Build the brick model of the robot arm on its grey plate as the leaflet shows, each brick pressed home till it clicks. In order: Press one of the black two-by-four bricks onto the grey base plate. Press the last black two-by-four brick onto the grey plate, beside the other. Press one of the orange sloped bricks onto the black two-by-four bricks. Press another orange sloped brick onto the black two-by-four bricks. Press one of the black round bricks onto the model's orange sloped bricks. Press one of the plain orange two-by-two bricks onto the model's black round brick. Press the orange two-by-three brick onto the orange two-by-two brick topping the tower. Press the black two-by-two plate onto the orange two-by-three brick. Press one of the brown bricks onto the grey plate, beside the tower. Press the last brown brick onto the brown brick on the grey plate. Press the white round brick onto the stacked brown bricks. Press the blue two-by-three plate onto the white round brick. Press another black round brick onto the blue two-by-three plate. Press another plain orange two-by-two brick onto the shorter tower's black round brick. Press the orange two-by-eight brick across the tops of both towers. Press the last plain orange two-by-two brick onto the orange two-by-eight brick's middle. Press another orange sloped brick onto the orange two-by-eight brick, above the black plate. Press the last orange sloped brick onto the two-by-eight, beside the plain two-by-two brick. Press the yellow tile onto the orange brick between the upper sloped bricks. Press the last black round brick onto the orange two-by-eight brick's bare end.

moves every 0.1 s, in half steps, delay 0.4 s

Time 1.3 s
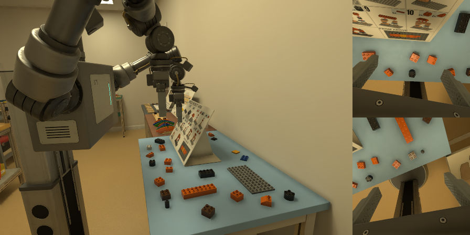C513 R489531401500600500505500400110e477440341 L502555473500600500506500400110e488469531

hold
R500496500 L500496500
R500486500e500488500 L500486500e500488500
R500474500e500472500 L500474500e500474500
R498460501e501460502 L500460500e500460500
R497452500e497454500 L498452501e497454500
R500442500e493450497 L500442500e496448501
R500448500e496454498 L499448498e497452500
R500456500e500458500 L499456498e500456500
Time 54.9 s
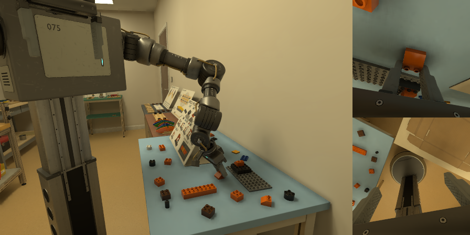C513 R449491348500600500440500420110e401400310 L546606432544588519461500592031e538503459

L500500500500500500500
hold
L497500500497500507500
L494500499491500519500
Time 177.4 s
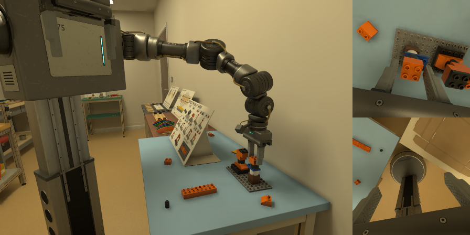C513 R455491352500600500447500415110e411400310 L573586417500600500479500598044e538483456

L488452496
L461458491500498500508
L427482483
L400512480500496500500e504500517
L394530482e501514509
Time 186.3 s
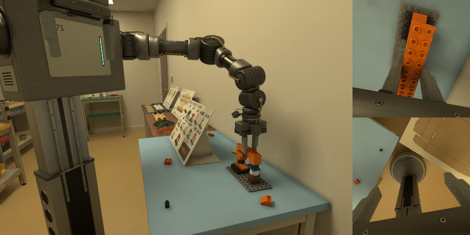C513 R455491352500600500447500415110e411400310 L571581427501600500598499521031e540477468

hold
L500498500501500502500
hold
hold
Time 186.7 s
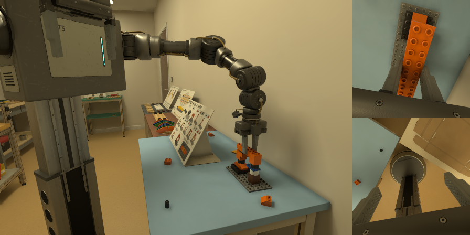C513 R455491352500600500447500415110e411400310 L571581427500600500598500521031e540477469

L498500501500500500513
hold
hold
hold
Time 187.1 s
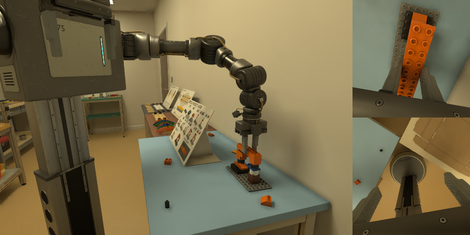C513 R455491352500600500447500415110e411400310 L571581427500600500598500521031e540477468

L500498500
L500488500
L500476500
L492460503
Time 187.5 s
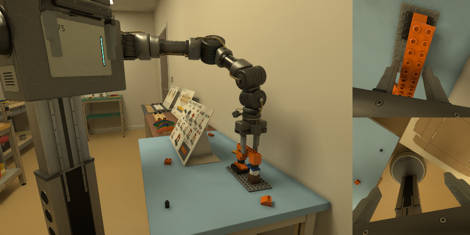C513 R455491352500600500447500415110e411400310 L571581427500600500598500521044e540477468

L481450508500500500508
L452454519500502500500
L418468533500506500500
L394484544500510500500
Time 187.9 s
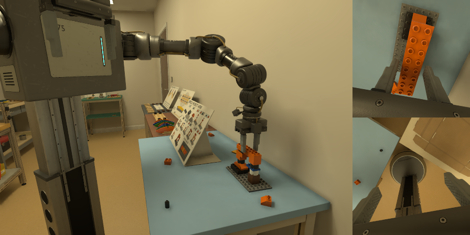C513 R455491352500600500447500415110e411400310 L571578427500600500598500521044e540475469

L386494544500514500500
L387508541501516502500e495496548
L387518538501516502500
L389524537501518502500
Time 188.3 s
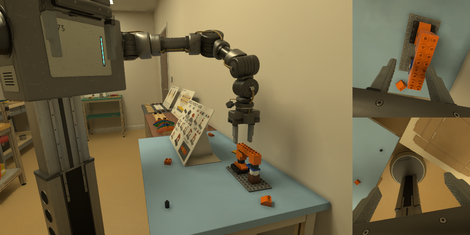C513 R455491352500600500447500415110e411400310 L565571430500600500598500520052e541469478

L390530539500518503500
L391534543500518503500
L394536544500518500500
L396540547500520500500e493558515
